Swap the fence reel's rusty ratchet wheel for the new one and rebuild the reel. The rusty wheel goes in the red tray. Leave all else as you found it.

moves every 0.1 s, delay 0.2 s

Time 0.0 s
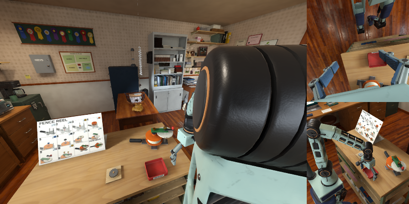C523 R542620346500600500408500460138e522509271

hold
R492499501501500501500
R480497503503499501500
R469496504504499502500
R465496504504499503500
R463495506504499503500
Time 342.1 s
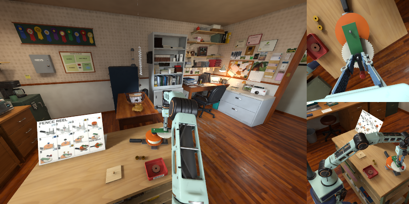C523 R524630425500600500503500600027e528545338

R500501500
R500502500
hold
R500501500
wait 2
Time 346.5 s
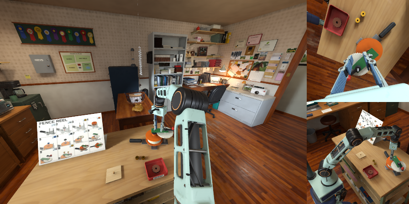C523 R509621411500600500413500550039e529533328

R485506485500481500500
R485507484500481500500
R484508484499481500500
R484509485499482500500
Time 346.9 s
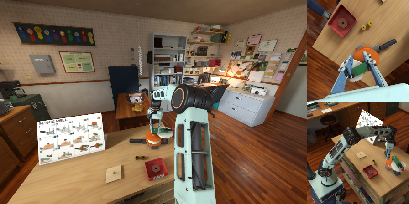C523 R502624403501600501402500519039e528529323

R484510486500482501500
R485510485500481501500
R486510486500481500500e503499498
R486510486500481500500
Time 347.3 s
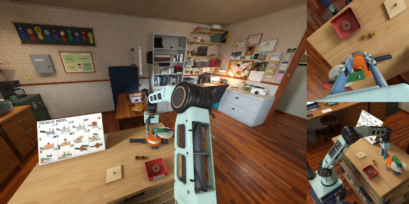C523 R496628398500600500400500495039e528527321

R487511487499481500500
R487511489499482500500
R486513489500482500500
R487516489500481500500
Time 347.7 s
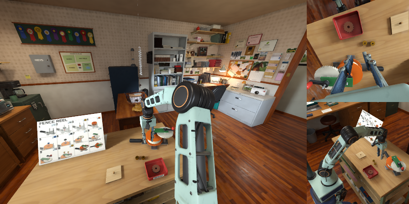C523 R490632392500600500406500467039e528527321

R487519489500481500500
R489522490500482500500
R490523491500481501500
R492526492500481501500
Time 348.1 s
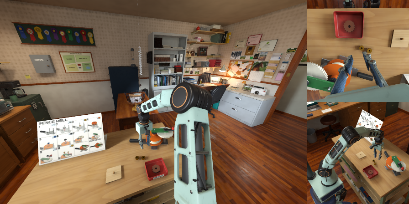C523 R485640387500600500419501442039e527528322

R495528494500482500500
R497528497500484500500e504513514
R499526499500487500500e504514514
R500520500500491500500
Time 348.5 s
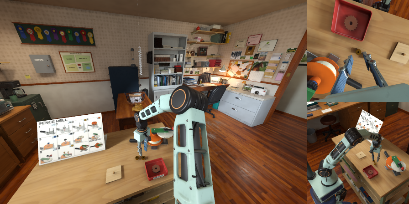C523 R482651384500600500438500422039e528532327

R500514500500494500500
R501507500500497500500
hold
R500500500
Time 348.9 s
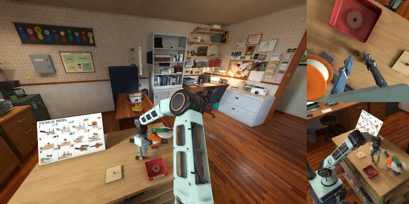C523 R482659384500600500448500414039e529537332

hold
hold
R499505499
R499510499
R499513500
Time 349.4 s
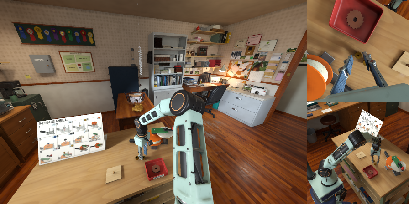C523 R482659384500600500448500414039e529537332

R499511500
R499506500
hold
R500500500
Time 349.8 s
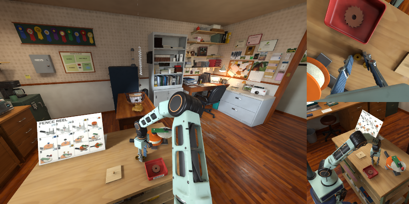C523 R481664384500600500448500414039e528539334

hold
hold
R500500500500499500475
hold
R500500500500500500500
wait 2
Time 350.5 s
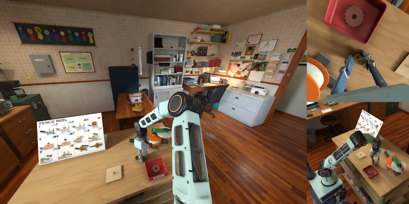C523 R481665384500600500449500414031e528539334

hold
hold
hold
R500489500500496500500
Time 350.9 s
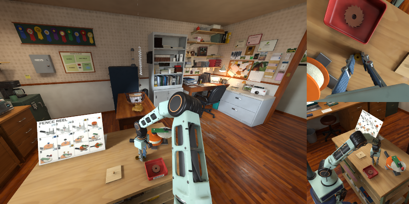C523 R481665384500600500449500414025e528539334

R499477500500491500500
R500467499500486500500
R501464500500483500500
R502466502500481500500
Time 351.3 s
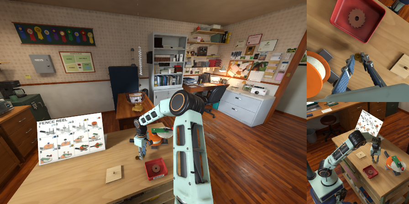C523 R481656384500600500460500408025e529536330

R502472504500481500500e511497494
R503475507499481500500
R505478509499481500500
R505480511500481500500
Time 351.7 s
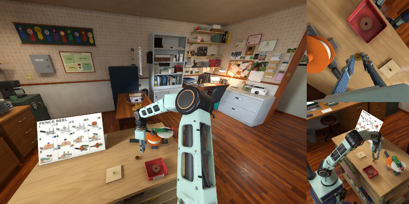C523 R482644385500600501484501401025e533533327

R506482512500480500500
R507484512500480500500
R507485512500481500500
R507485512500481500500
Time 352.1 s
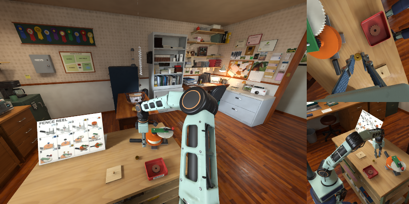C523 R484635390500600500513500401025e536533327

R506486513500481500500
R506487513500481500500
R506488513500481500500
R507488513501481500500
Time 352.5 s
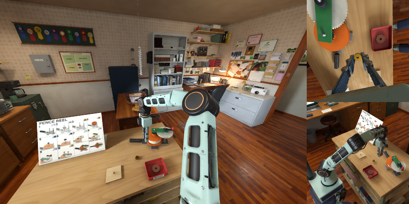C523 R487629395500600500541500409025e539536328

R507487514501481500500e505509507
R508488515500481499500e504510509
R508489517500480500500
R507490518500481500500
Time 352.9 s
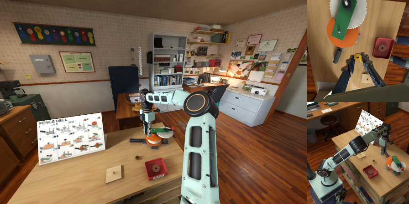C523 R490623401500600500566500425025e541539331

R508489518500481500500
R508490518500481500500
R509492517501481500500
R508494517501480500500
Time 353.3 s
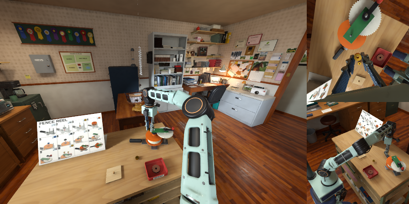C523 R493619409499600499585500447025e541544335

R508495517501480500500
R508496517500481499500
R508498516500481499500
R507501515501481500500
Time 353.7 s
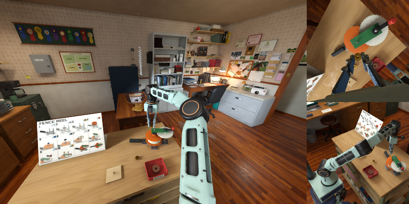C523 R497616416499600500597501474025e540549339

R507502514501481500500
R507503513500483500500
R505505510500487500500
R504505507501490500500
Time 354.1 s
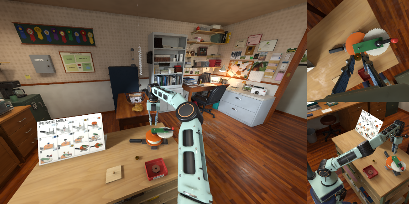C523 R500617423500600500600500502025e537554343

R503502505501493500500
hold
hold
hold
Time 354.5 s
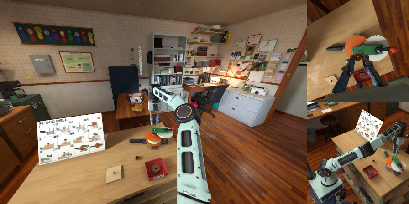C523 R502618426499600500599501516025e536557345

R500500500
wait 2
R500504500
R500508499e504505501
R500512499e506506501
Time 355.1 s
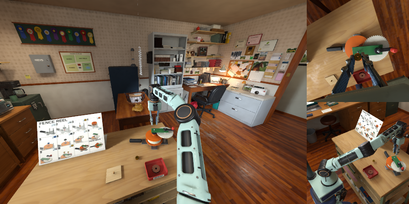C523 R502618426500600500599500516025e536557345

R500515499e506505501
R500517500e506504501
R501517500
R501512500
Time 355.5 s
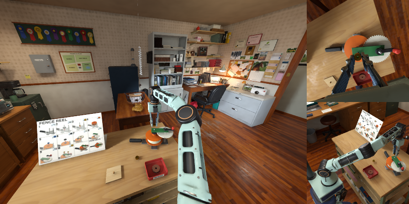C523 R502624425500600500599500516025e539559346

R500508500
R500503500
hold
hold
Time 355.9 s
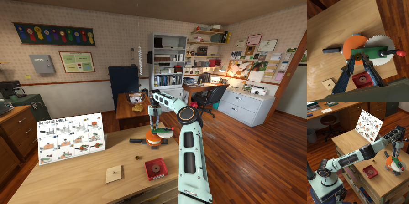C523 R502628425499600500599500516025e540560346

hold
R500501500
R500502500
R500503500
R500503500
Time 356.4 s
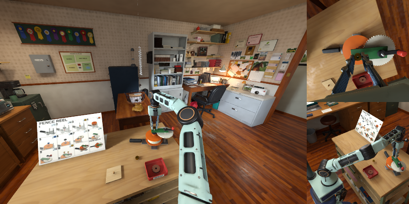C523 R502629425500600500599500516025e540560346

hold
R501502500
R501502500
hold
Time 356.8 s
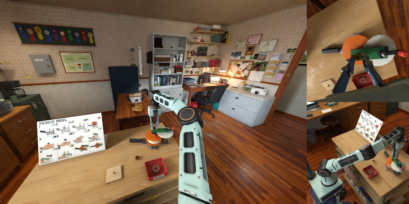C523 R502630425500600500599500516025e540561346

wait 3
R501500501
R501501501
R500502501
hold
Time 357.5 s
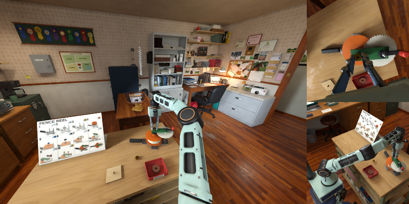C523 R502631425499600500599501516025e540561346

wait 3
R500502501500521500500
R500502501500543500500
R500502501500551499500
R500502501500552500500e496496499
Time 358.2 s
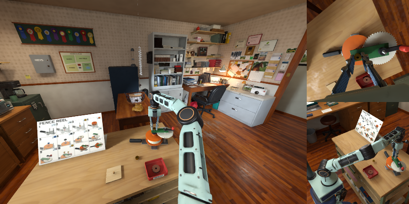C523 R502631425499600500600501495025e540560346

R501502501500552500500e497497499
R501502501500552500500e495496499
R501502501500552500500e495495499
R501502501500552500500e494495499
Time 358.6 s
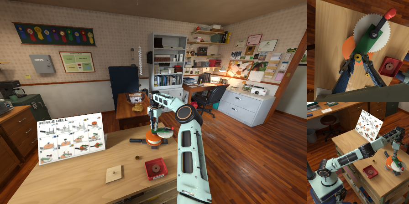C523 R502630425499600500561501421025e537557345

R501502501500551500500e494494499
R501503501500552500500e493495499
R501502501499552500500e493495499
R501502500499552500500e493495499
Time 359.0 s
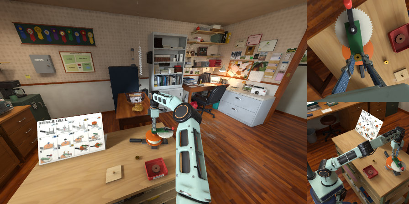C523 R502631426499600500499500400025e535555344

R501502500500551499500e494495499
R501502500500551499500
R501502500499552500500
R501502500499552500500
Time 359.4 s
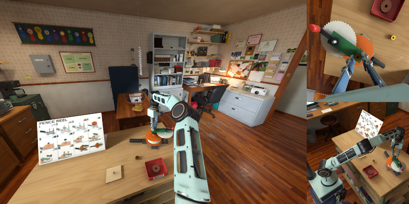C523 R502631426500600501430500429025e533553344

R501502500500551500500
R501503500500551500500
R501503500499551500500
R500503499499551500500e494498499
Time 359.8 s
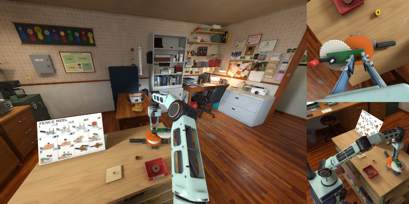C523 R502631426500600500400500508025e528550342

R500503499500551500500e494497499
R500503499500551500500e493496498
R500503499500552500500e492496499
R500503499499552500500e491497499
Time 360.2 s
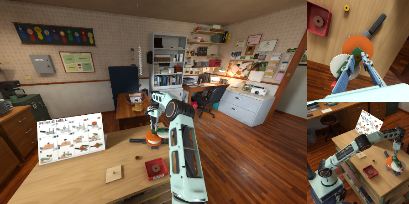C523 R502631426500600500427500568025e526549342

R500503500499551500500e491498499
R500503500500551499500e491497499
R500503500500551499500
R500502500500551500500
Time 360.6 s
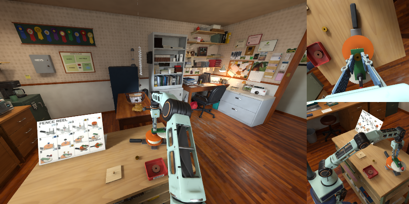C523 R502631426499600500495500600025e522548341

R500502500500551500500
R500502501500548500500
R500502501500530500500
hold
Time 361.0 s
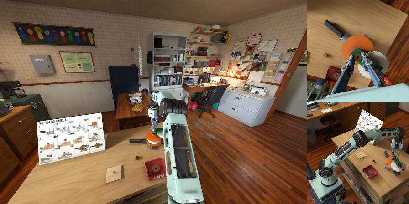C523 R502631425500600500565500576025e518546340

hold
R500502501500500500500
hold
R500502501500500500515
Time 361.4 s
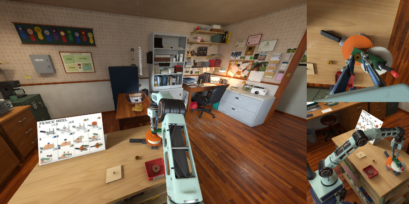C523 R502631425500600500578500563025e517546340

R500502501500499500513
R500502501
hold
hold
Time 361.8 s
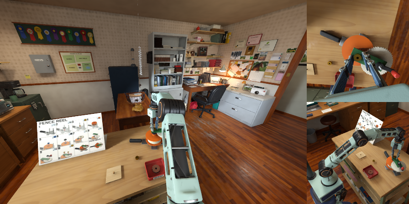C523 R502632425500600500578500563038e517546340

R500499501
R499498501500497500500
R499498500500479499500
R499499500500460499500
R500500499500451500500e512503502
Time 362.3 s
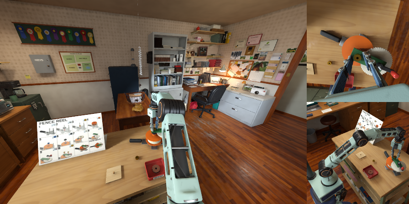C523 R502631426499600500576500565038e517546340

R501501499499449500500e513503502
R500501499499449500500e510503502
R499500500500448500500
R500500500500449501500
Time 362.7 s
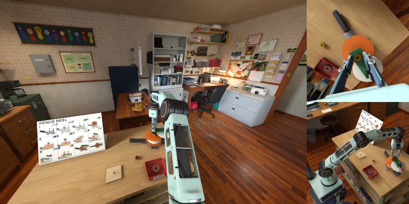C523 R502631425500600500520500598038e520547341

R500499501500449501500
R500500501500449500500
R500500500500449500500
R500500499500449500500e510505502
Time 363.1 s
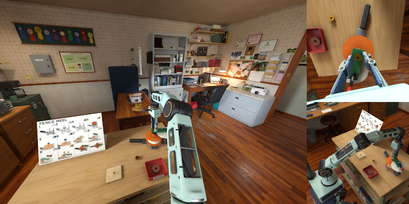C523 R502631426500600500446500584038e524548341

R500500500500448500500e511506503
R500500500500449500500
R500500500500449500500
R500501500500449500500
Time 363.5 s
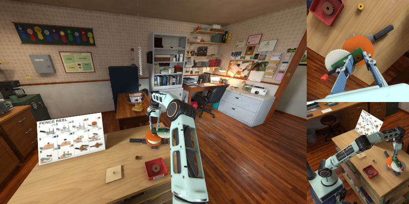C523 R502631425500600500403500523038e528550342

R500500500500449500500
R500500500500450500500
R500500500500450500500e508507503
R500501500500449500500e509508503
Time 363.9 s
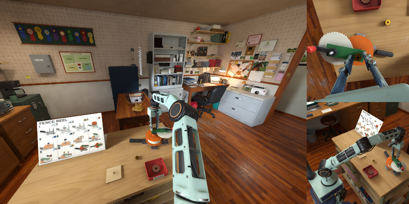C523 R502631426500600500414500448038e531552343

R500500500500449500500e508507503
R499500500500448500500
R500501500500449500500
R500501500500449500500
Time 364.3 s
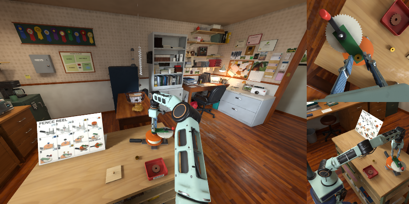C523 R502631426500600500474500403038e534555344

R500500500500449500500
R500500500500450500500e507507502
R500500500500449500500e507507502
R500500500500449500500e506506502
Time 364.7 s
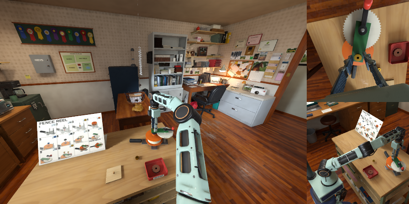C523 R502631426500600500549500413038e536557345

R500500500500449500500e505506502
R500500500500449500500e505506501
R500500500500453500500e504506501
R500500500500470500500e502504500
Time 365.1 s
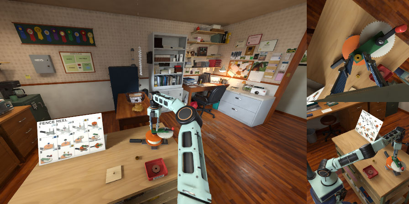C523 R502631426500600500598500480038e539561346

hold
hold
hold
R500500500500500500475
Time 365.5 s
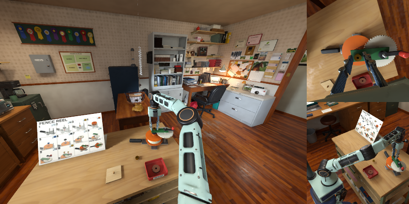C523 R502631425500600500599500516038e540561346

hold
hold
hold
hold
